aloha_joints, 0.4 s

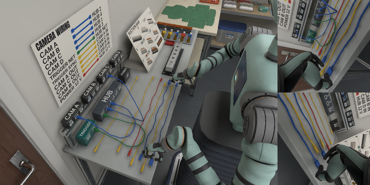R joints 8 51 -45 132 31 -110 88, 324 -267 20, 0 -36 -93, 100 0 0, 11, tips 14 23 91, 15 56 91, 5 36 62. L joints -6 31 -28 132 20 -107 64, 320 264 20, -1 36 -93, -100 -2 0, 13, tips 14 -21 90, 14 -58 92, 6 -36 62. Torso joints 330. Base. Camera 248 628 829, 24 -65 -72, -94 -35 0
[-0.105, 0.544, -0.493, 2.299, 0.345, -1.872, 1.115, 0.16, 0.014, -0.021, 0.090, 0.014, -0.058, 0.092, 0.006, -0.036, 0.062, 0.139, 0.887, -0.793, 2.312, 0.546, -1.925, 1.537, 0.13, 0.014, 0.023, 0.091, 0.015, 0.056, 0.091, 0.005, 0.036, 0.062, 0.330, 0.000, 0.000, 0.000]

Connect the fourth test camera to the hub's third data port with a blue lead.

[-0.111, 0.564, -0.531, 2.236, 0.285, -1.775, 1.124, 0.16, 0.014, -0.021, 0.090, 0.014, -0.057, 0.092, 0.006, -0.036, 0.062, 0.134, 0.880, -0.837, 2.246, 0.467, -1.838, 1.532, 0.13, 0.014, 0.023, 0.091, 0.014, 0.055, 0.091, 0.005, 0.036, 0.062, 0.330, 0.000, 0.000, 0.000]
